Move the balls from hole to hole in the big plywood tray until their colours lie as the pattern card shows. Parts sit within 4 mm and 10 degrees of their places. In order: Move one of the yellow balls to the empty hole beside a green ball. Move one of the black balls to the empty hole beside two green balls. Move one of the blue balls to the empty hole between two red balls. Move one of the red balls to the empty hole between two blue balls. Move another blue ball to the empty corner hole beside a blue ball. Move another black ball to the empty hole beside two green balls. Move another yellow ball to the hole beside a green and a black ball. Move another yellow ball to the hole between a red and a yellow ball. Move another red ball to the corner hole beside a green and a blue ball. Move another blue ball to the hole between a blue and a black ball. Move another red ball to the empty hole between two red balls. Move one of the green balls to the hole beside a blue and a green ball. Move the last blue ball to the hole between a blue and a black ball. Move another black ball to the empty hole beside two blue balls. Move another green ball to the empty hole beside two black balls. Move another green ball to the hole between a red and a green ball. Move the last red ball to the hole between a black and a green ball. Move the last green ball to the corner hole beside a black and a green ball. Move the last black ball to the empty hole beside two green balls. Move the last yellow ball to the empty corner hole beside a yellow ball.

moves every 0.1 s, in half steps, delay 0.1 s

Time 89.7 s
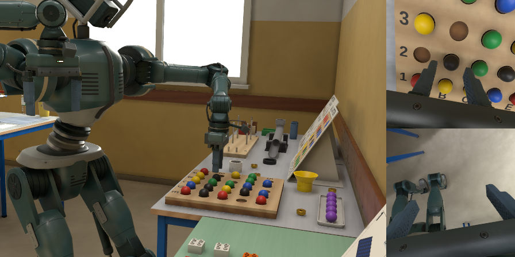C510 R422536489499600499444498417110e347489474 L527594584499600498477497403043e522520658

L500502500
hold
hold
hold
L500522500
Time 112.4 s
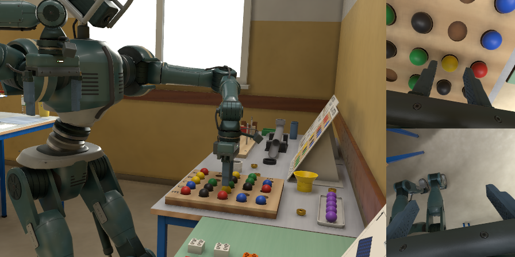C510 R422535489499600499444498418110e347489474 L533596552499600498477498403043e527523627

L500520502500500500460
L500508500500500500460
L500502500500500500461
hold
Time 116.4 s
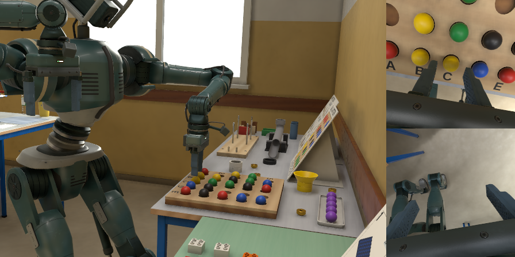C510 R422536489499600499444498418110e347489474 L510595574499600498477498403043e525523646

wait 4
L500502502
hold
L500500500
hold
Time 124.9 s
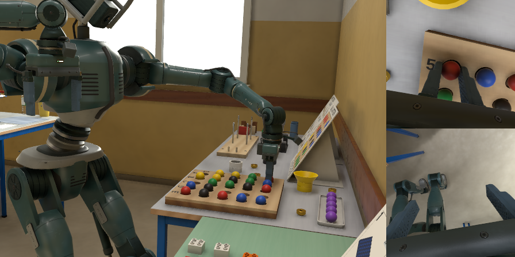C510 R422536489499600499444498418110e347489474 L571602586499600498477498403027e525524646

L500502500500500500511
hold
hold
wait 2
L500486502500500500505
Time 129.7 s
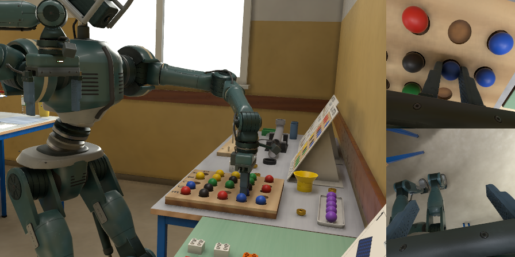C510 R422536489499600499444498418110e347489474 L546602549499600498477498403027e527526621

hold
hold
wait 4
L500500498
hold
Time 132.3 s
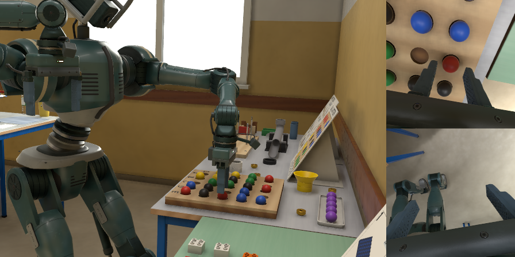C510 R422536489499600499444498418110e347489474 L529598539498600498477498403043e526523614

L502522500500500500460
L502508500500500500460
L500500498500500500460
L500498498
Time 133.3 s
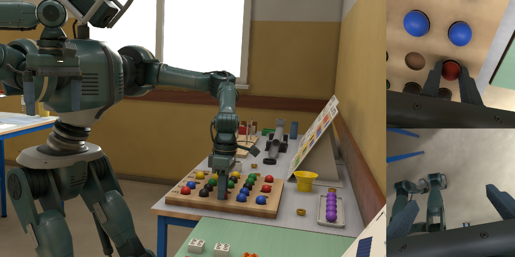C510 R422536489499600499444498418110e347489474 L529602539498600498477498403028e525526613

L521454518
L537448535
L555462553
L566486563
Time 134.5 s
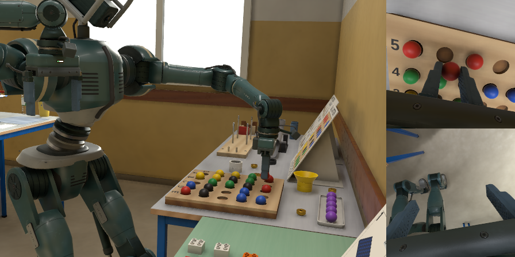C510 R422536489499600499444498417110e347489474 L566595571498600498477497403027e527522636

L508534506500500498500
L502524501
L500512500
hold
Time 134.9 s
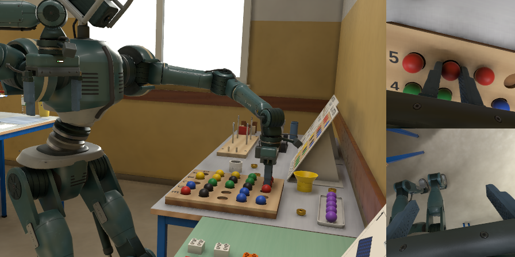C510 R422536489499600499444498418110e347489474 L568602572499600498477498403027e527525636

hold
hold
L500500500500500500514
L500500500500500500511
hold
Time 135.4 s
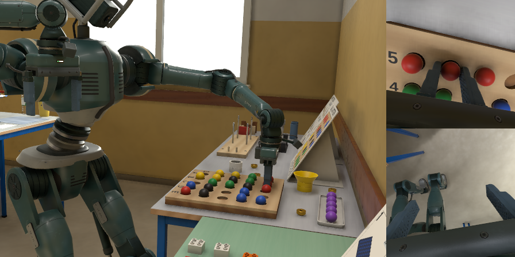C510 R422536489499600499444498418110e347488474 L567602572499600498477498403035e527525636

hold
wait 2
L500486498500500500505
L496470501
L479458507
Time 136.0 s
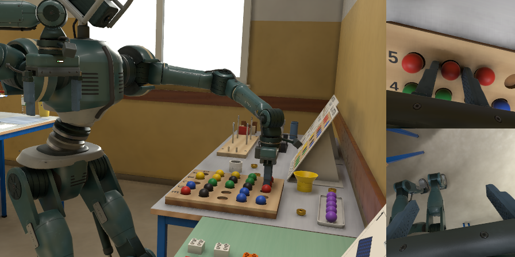C510 R422536489499600499444498418110e347488474 L567601572499600498477498403041e527525636

L458454512
L446472515
L446494515
L461510511
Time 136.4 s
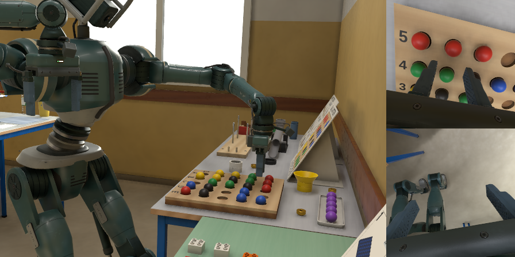C510 R422536489499600499444498417110e347488474 L560593574499600497477497403043e526521643

L477512507
L491508504
hold
hold
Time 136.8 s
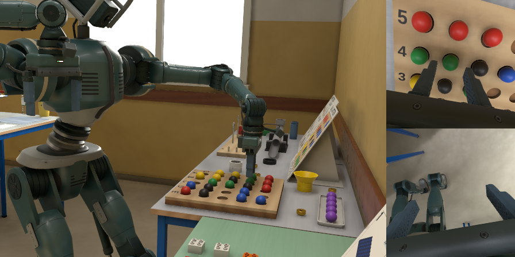C510 R422536489499600499444498418110e347488474 L554595576499600498477498403043e525521647

hold
L498522499
L498542499
L500536500
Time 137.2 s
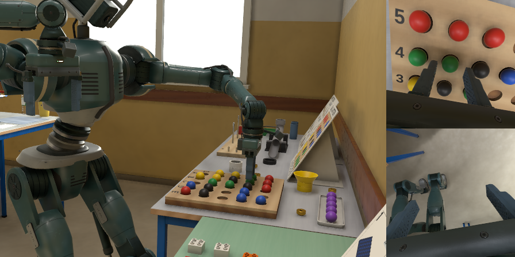C510 R422536489499600499444498418110e347488474 L553598576499600498477498403043e525522646

L500520500500500500460
L500508498500500500460
L500500500500500500460
L500498500500500500466
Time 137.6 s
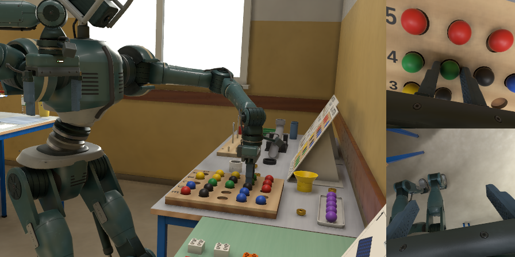C510 R422536489499600499444498418110e347488474 L554602576499600498477498403030e525524645

Le501492498
hold
hold
hold
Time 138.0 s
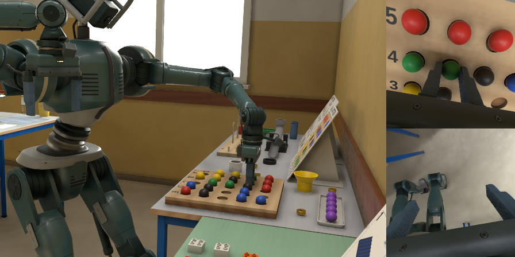C510 R422536489499600499444498418110e347489474 L554602576499600498477498403028e526523645

hold
L500484500
L494468499
L469454497
L437448496
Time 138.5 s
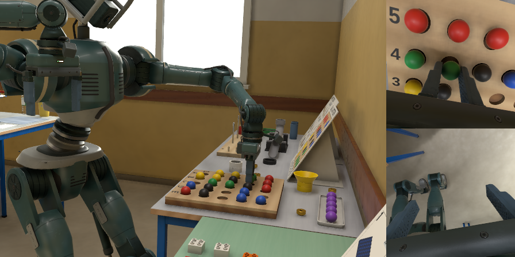C510 R422536489499600499444498418110e347489474 L553598575499600498477498403027e526522646

L413464496
L398486495
L396500495
L397504497
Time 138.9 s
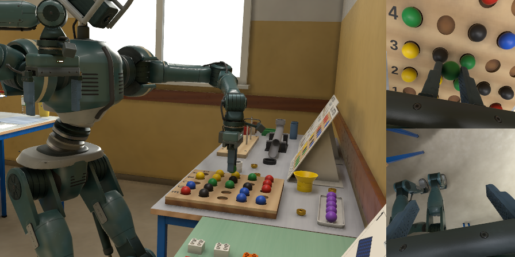C510 R422536489499600499444498418110e347489474 L535591574499600498477498403027e525519649

L400514494
L410524494e506506474
L438538498e505512476
L467544499
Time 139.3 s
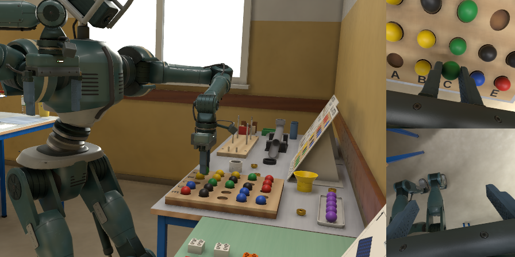C510 R422536489499600499444498418110e347489474 L514594573499600498477498403027e525521646

L486540501
L496526501
L500512500
hold
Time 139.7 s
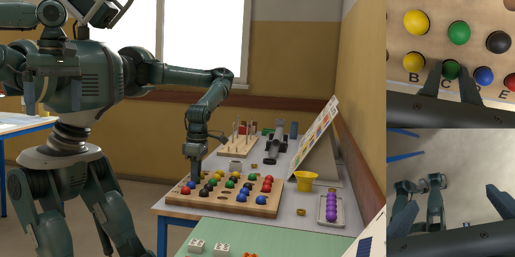C510 R422535489499600499444498418110e347489474 L510602574499600498477498403027e526524644

hold
L500502500500500500515
L500502500500500500511
hold
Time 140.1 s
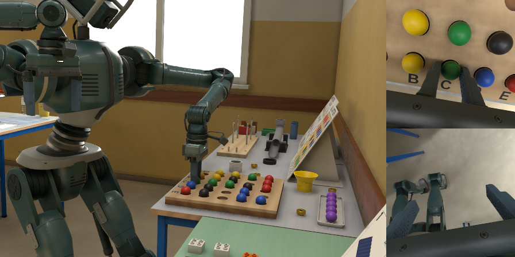C510 R422536489499600499444498418110e347489474 L510602574499600498477498403035e526525644

hold
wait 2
L500476498500500500505
L498456490
L489456460
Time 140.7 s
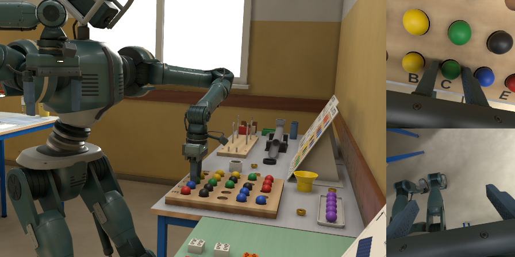C510 R422536489499600499444498418110e347489474 L509600573499600498477498403042e526524644

L480468431
L483488436500500500500
L489506460
L494510485
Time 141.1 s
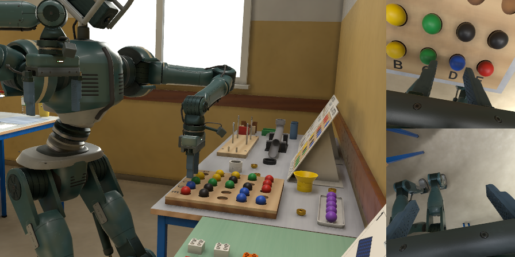C510 R422536489499600499443498418110e347489474 L506594562499600498477498403043e527522633

hold
hold
L500524500
L500544500
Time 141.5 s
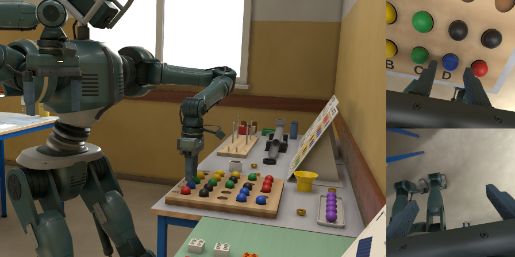C510 R422536489499600499444498417110e347489474 L506595560499600498477498403043e527523630

L500538500
L500520500500500500460
L500508500500500500460
L500502500500500500462
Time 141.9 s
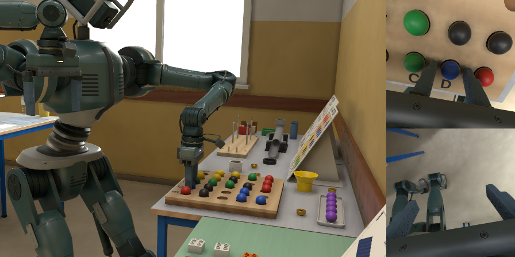C510 R422536489499600499444498418110e347489474 L506602560499600498477498403038e527526629

L500498500
hold
hold
hold
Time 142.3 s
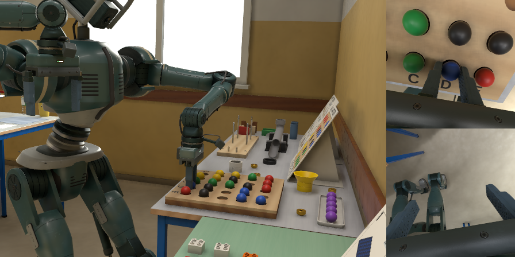C510 R422536489499600499444498418110e347489474 L506602560499600498477498403028e527527629

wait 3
L500484500
L503468497
L524454480
L546450461e502470481
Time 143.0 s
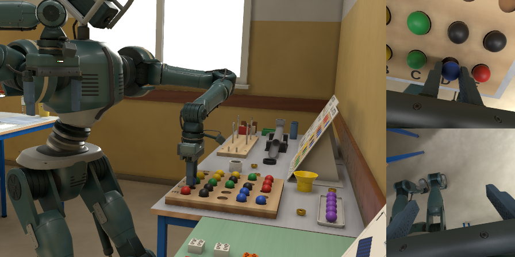C510 R422535489499600499444498418110e347489474 L507597560499600498477498403027e527525630

L563464442e500478465
L573488434e498494455
L573510436e495508452
L565524442e493512452
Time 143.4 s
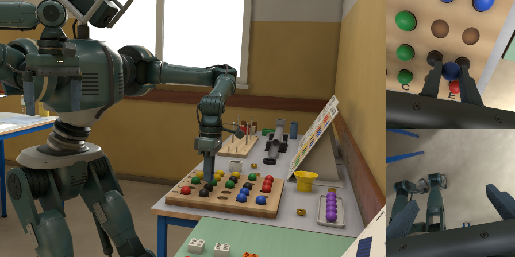C510 R422536489499600499444498417110e347489474 L521592547498600498477498403027e527521623

L544538459
L524546478
L510536491
L503526497
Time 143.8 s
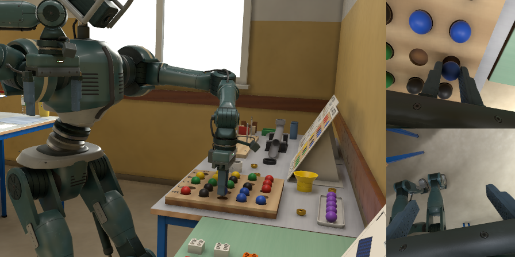C510 R422536489499600499444498418110e347489474 L529600539498600498477498403027e525525614

L500512498
hold
hold
L500500500500500500515
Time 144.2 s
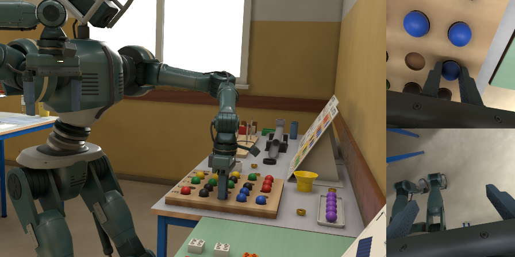C510 R422536489499600499444498418110e347489474 L529602539499600498477498403027e525527613

L500500500500500500511
hold
hold
hold
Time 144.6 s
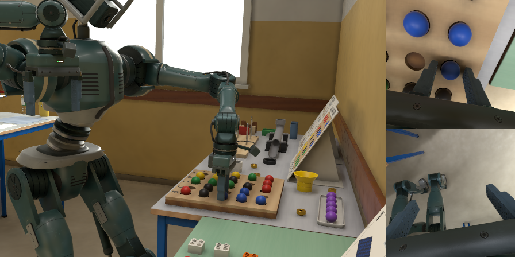C510 R422536489499600499444498418110e347489474 L529602539499600498477498403042e525527613

hold
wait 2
L500484500500500500505
L497466507
L481458531
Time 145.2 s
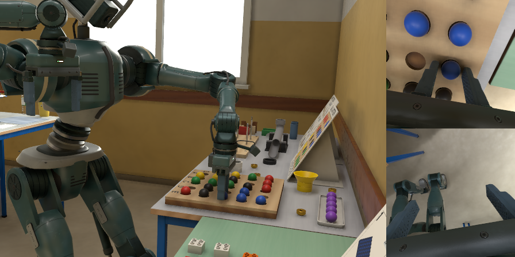C510 R422536489499600499444498418110e347489474 L529601539498600498477498403043e525526613

L465460560
L459476571
L463496564
L474510545
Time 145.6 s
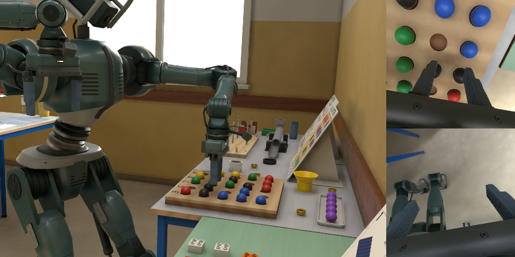C510 R422535489499600499444498417110e347489474 L523593550499600497477497403043e527522624

L485514526
L494512512
hold
L500500500
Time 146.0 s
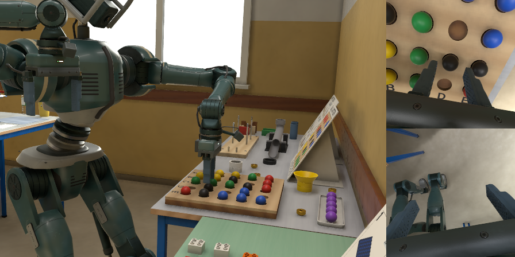C510 R422536489499600499444498418110e347489474 L519595556499600498477497403043e527522630

hold
L500502500
L500520500
L500538500
L500534500
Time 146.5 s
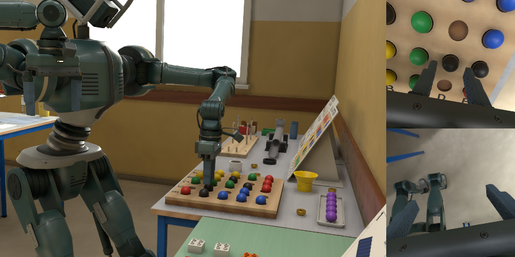C510 R422536489499600499444498418110e347489474 L519597556498600498477498403043e527523630

L500518500500500500460
L500506500500500500460
L500500500500500500460
L500498500500500500465
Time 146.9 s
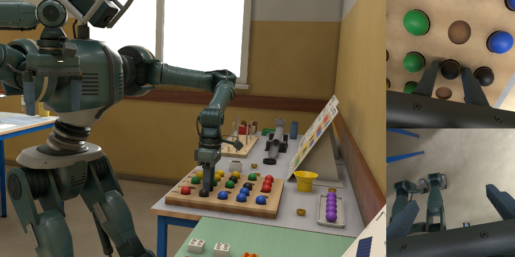C510 R422536489499600499444498418110e347489474 L519602556498600498477498403035e527526629

hold
hold
hold
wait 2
L502482500
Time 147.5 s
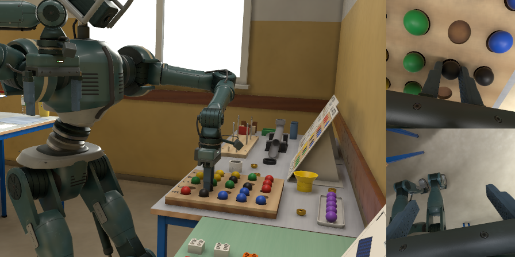C510 R422536489499600499444498418110e347489474 L519601556498600498477498403028e527526629

L510464498
L539460489
L565470481
L561502482
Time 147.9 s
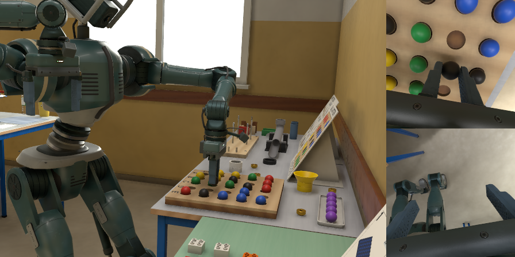C510 R422535489499600499444498418110e347489474 L525595555498600498477498403027e527523630

L542534488
L521540495
L505530497
hold
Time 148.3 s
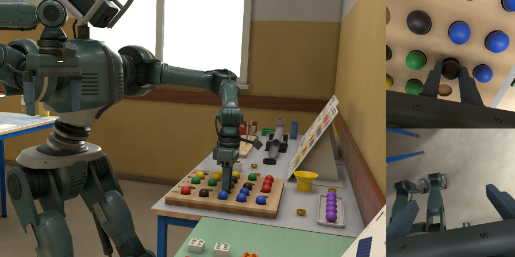C510 R422536489499600499444498417110e347489474 L533600553498600498477498403027e527525627

L498504500
hold
hold
L500500500500500500514
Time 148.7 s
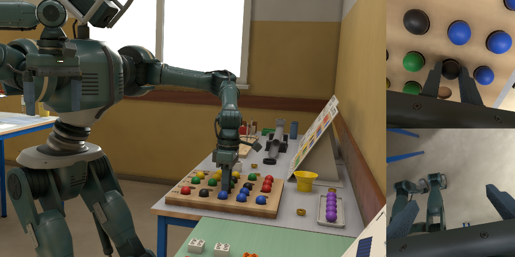C510 R422536489499600499444498418110e347489474 L533601552498600498477498403027e527526626

L500500500500500500511
hold
hold
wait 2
L503478503500500500505e502482508
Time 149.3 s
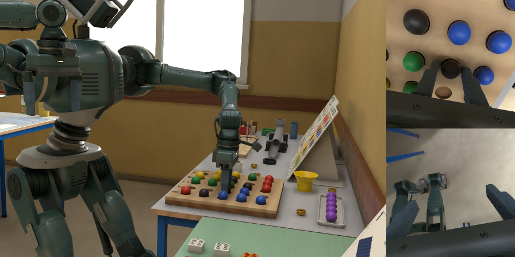C510 R422536489499600499444498418110e347489474 L533601552498600498477498403038e527526626

L505458513
L512458542
L518472568
L517492564
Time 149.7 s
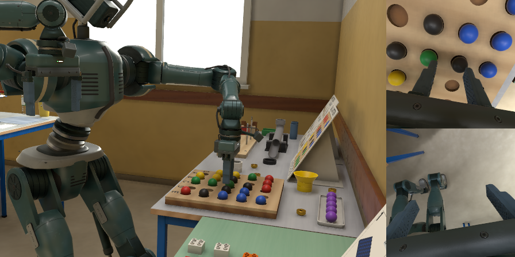C510 R422536489499600499444498418110e347489474 L535594559499600498477498403043e527522631

L511508537
L504512516
hold
hold
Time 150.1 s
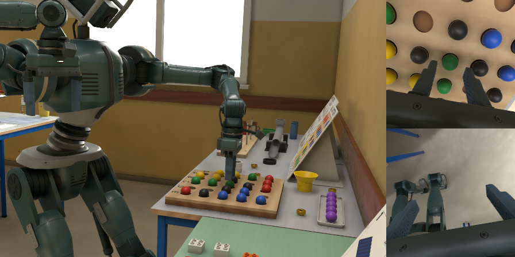C510 R422536489499600499444498418110e347489474 L536595566498600498476497403043e526521641

hold
L500520500
L500540500
L500536500
L500520500500500498460
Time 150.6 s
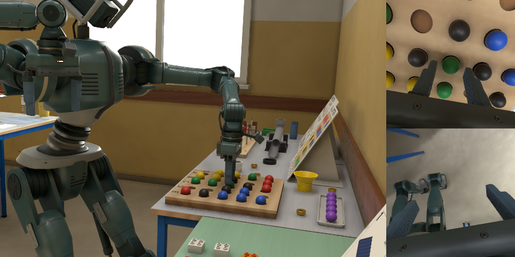C510 R422536489499600499444498418110e347489474 L536599566498600498477498403043e526523640

L500508500500500498460
L500500498500500500460
hold
hold
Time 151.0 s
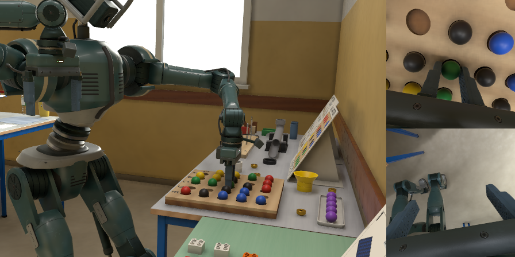C510 R422536489499600499444498418110e347489474 L536602566499600498477498403028e526525639

hold
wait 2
L498484500
L493466497
L474450485
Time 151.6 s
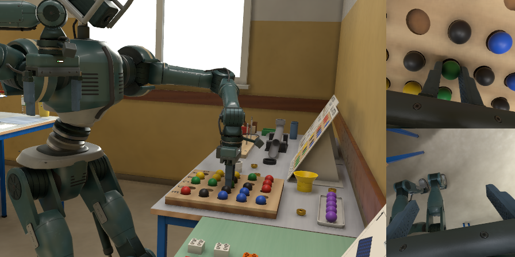C510 R422536489499600499444498418110e347489474 L536600566499600498477498403027e526524640

L452446472
L436474462500500500500e504486466
L431512460e503502452
L450538471
